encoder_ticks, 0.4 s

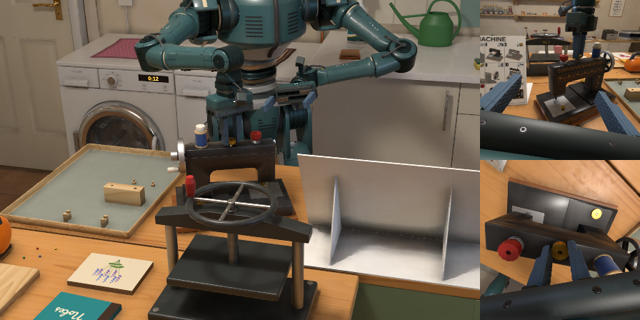R joints 81 40 -72 72 -101 99 -165, 565 -283 220, 0 0 -100, 27 -96 0, 24. L joints 65 27 -106 124 -34 -63 -95, 415 -73 229, 76 -64 -6, -64 -74 -21, 110. Torso joints 506. Base. Camera 2088 -742 888, -87 27 -42, 31 95 -3
2965,2505,1225,2870,902,3170,167,24,2787,2357,846,3463,1656,1336,969,110,506,0,0,2048

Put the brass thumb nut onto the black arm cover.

2961,2500,1233,2867,896,3175,373,0,2786,2357,846,3463,1656,1337,969,110,506,0,0,2048
